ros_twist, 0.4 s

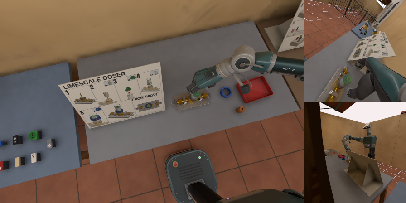R 513 -19 165, 0 0 -100, 0 100 0, 60, tips 15 9 124, 24 84 125, 6 84 125, -10 40 66, -21 39 60. Base. Camera 329 243 832, 27 -6 -96, -25 -97 -1

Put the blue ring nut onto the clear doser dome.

twist: {linear: {x: -0.001, y: -0.096, z: 0.002}, angular: {x: 0.00, y: 0.16, z: -0.05}}
gripper: {position: 0.065}
thumb: {thumb_x: 0.000, thumb_y: -0.004, thumb_z: 0.000}
index: {index_x: 0.000, index_y: 0.004, index_z: 0.000}
middle: {middle_x: 0.000, middle_y: 0.007, middle_z: 0.000}
ring: {ring_x: 0.000, ring_y: 0.000, ring_z: 0.000}
little: {little_x: 0.000, little_y: 0.000, little_z: 0.000}
cmd_vel: {linear: {x: 0.000, y: 0.000}, angular: {z: 0.000}}
